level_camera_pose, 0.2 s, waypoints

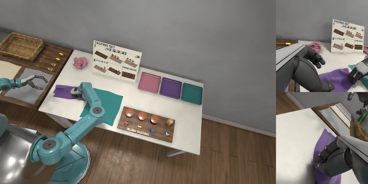R -391 1196 546, -1 100 0, -98 -1 20, 0, tips 15 43 122, 23 54 125, 4 53 123. L -614 1060 570, 80 57 -18, -22 0 -98, 49, tips 15 -15 124, 21 -79 126, 4 -79 126. Base. Camera 2051, 9 89 46, 100 -10 0
R402799387499600500402499520000t500500500i500500500m500500500 L347765393580557482478500402049t500500500i500500500m500500500 B500500500

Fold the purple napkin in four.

R402795387499600500402499521001t503521490i498485494m500496498 L347765392m500501500
